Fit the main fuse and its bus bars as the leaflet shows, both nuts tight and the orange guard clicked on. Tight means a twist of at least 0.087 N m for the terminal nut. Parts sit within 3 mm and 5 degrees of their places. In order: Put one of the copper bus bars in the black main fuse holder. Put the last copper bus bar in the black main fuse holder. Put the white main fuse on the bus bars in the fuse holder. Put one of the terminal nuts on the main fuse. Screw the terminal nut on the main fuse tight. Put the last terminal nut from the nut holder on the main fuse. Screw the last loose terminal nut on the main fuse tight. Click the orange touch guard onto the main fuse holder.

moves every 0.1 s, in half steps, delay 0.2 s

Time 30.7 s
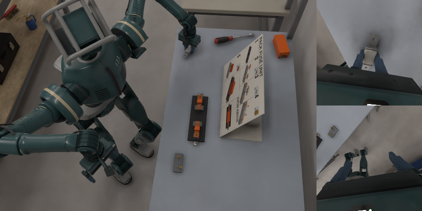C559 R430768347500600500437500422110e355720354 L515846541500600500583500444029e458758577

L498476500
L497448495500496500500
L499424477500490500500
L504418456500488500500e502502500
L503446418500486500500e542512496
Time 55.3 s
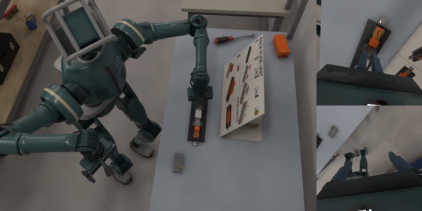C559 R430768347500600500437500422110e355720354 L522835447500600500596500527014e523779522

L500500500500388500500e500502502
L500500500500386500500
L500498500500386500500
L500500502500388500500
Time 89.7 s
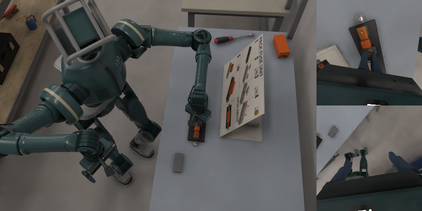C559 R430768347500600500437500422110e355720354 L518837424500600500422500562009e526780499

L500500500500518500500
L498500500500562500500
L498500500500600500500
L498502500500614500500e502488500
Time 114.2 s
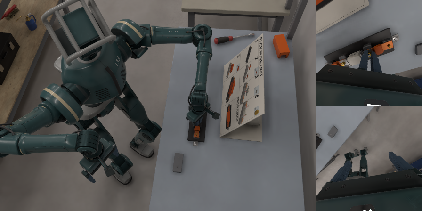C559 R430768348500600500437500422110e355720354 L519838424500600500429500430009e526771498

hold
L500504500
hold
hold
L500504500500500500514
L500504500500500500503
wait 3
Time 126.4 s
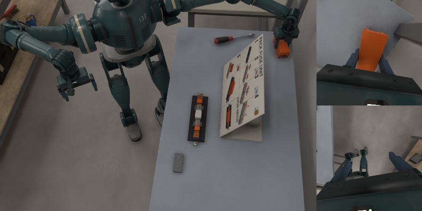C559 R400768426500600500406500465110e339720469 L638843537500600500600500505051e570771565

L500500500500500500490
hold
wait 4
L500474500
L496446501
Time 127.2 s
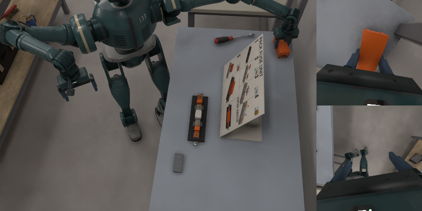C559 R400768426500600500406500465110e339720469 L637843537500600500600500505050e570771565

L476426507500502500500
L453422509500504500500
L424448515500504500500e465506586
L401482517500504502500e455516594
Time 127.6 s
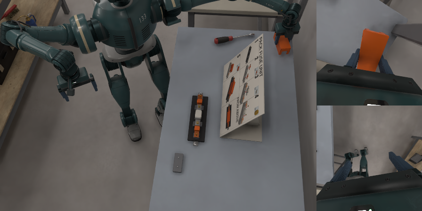C559 R400768426500600500406500465110e339720469 L634831537500600500600500504050e567769575

L384496522500504502500e447520594
L375496524500504502500e439514590
L370496518e438512578
L368498510501504504500e441512564
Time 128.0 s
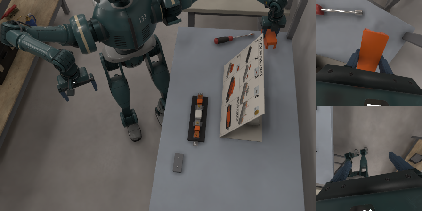C559 R400768426500600500406500465110e339721470 L612826541501600500600499501050e555772596

L368498491501506504500e454504547
L372498467e473500526
L380498444500504502500e498502501
L394498429500504502500e524498479
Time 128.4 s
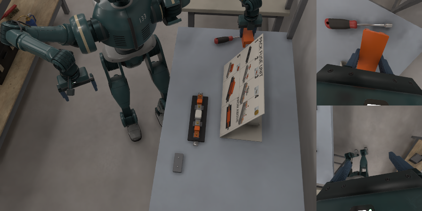C559 R400768426500600500406500465110e339721470 L583825541501600500600499498050e545774607

L403500415501504504500e551492451
L406500401501504504500e570490422
L416500397500504502500e574486405
L420502395500506502500
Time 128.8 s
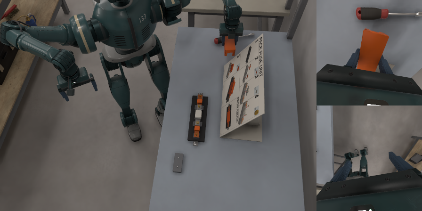C559 R400768426500600500406500465110e339721470 L561824525501600500600499495050e555772596

L426502390
L433500385500504502500
L442498383498504501500
L449500379500504502500
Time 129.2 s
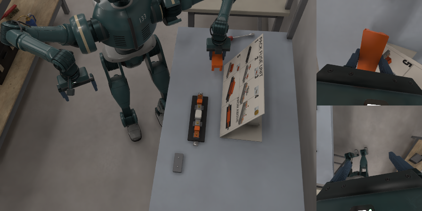C559 R400768426500600500406500465110e339721470 L544824501500600501600500492050e569768568

L452502375500504502500e501482348
L453506378498504500500e488482361
L455506378498504500500
L457504381
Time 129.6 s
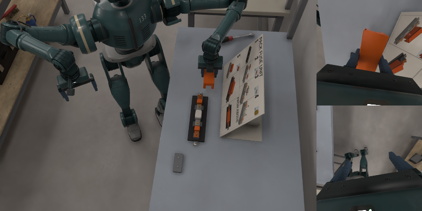C559 R400768426500600500406500465110e339721470 L532824471500600500599500488050e571764535

L460504392500504502500
L463504405
L475512432498504500500
L488524466
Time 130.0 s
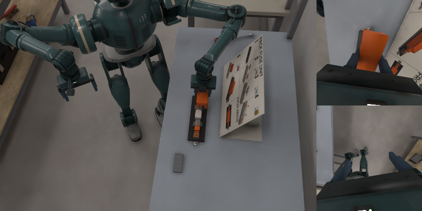C559 R400768426500600500406500465110e339721470 L524825450500600501599501486050e562764511

L497522487
hold
hold
hold
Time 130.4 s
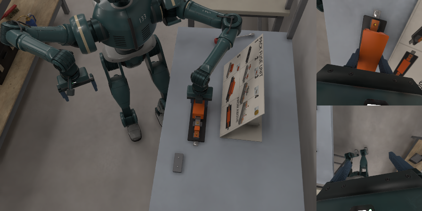C559 R400768426500600500406500465110e339721470 L521829442500600500599500485050e560766507

hold
hold
L500500502
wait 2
L499500485
L499502471
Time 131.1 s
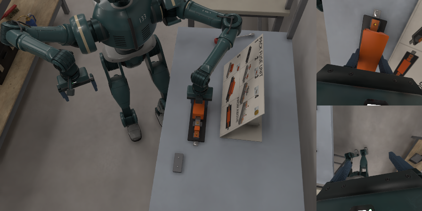C559 R400768426500600500406500465110e339721470 L521829443500600500599500485050e560766507

L495508468
L496514472
L498520483
L499522494
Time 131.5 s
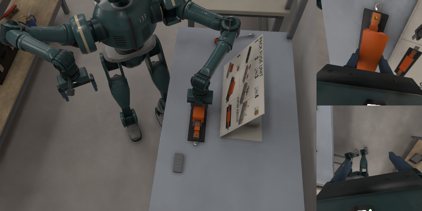C559 R400768426500600500406500465110e339721470 L521830437500600500599500485050e556767502

L500514500
hold
hold
hold
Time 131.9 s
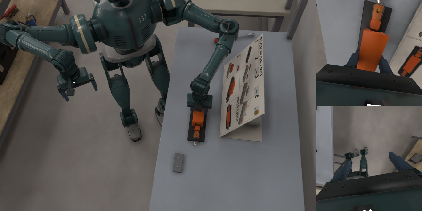C559 R400768426500600500406500465110e339721470 L521834436500600500599500485050e556768501

L498502500
L498504500
L498508501
L498508501
L498510501
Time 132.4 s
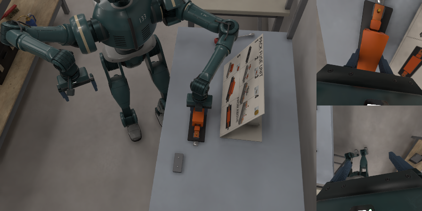C559 R400768426500600500406500465110e339721470 L521834436500600500599500485050e556769501

L498510500
L500512500
L500512502
L500512502
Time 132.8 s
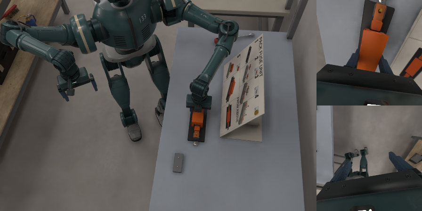C559 R400768426500600500406500465110e339721470 L520837436500600500599500485050e556770501

L500512502
L498512501
L498512501
L500512502
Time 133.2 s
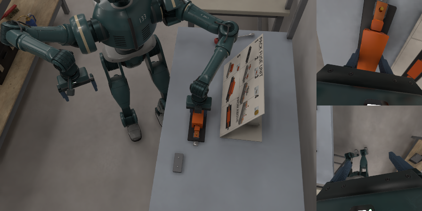C559 R400768426500600500406500465110e339721470 L520839436500600499599500485050e556771501

L500512502
L499512504
hold
L500500500
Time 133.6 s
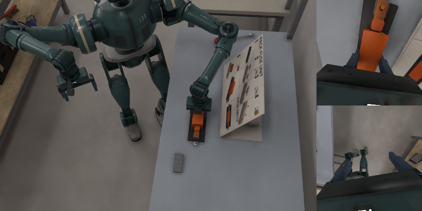C559 R400768426500600500406500465110e339721470 L520841436500600500599500485050e555772501

L500500502
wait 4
L497500503
L497498505
hold
hold
hold
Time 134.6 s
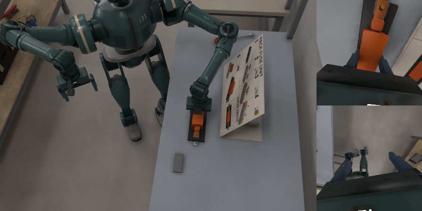C559 R400768426500600500406500465110e339721470 L520841436500600500599500485050e556772501

L500498502
hold
hold
hold
L500500500
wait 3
L500500500500500500516
hold
hold
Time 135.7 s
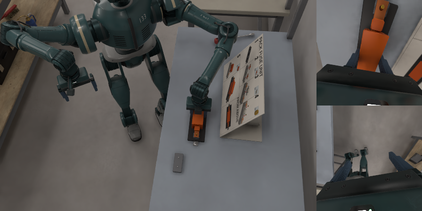C559 R400768426500600500406500465110e339721470 L520841436500600500599500485051e555772501

hold
hold
hold
L498478500
L496454501
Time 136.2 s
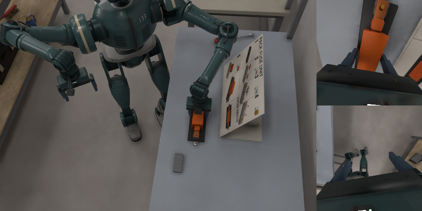C559 R400768426500600500406500465110e339721470 L520841436500600500599500485066e555772501

L489434504
L480426506
L466424504
L453428505
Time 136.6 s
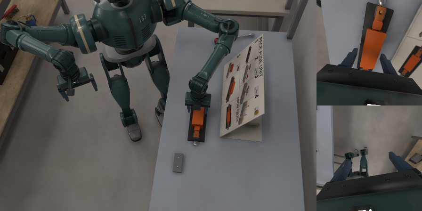C559 R400768426500600500406500465110e339721470 L518827436500600500599500485066e556766501

L453436507
L455442508
L466458506
L478472505
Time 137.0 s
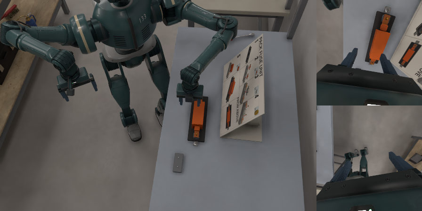C559 R400768426500600500406500465110e339721470 L508813438500600500599500485066e553759498

L489486504
hold
hold
hold
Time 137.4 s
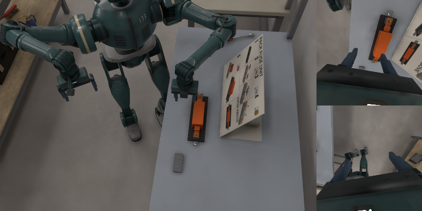C559 R400768426500600500406500465110e339721470 L505809439500600500599500485066e551758497

hold
hold
hold
hold
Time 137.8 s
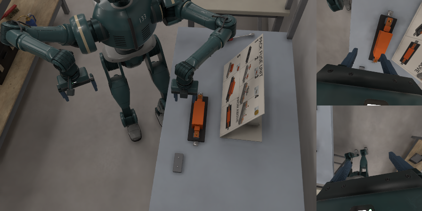C559 R400768426500600500406500465110e339721470 L505809438500600500599500485066e551758497

hold
hold
hold
hold
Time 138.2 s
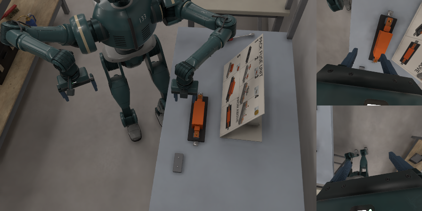C559 R400768426500600500406500465110e339721470 L505809438500600500599500485066e551758497

done
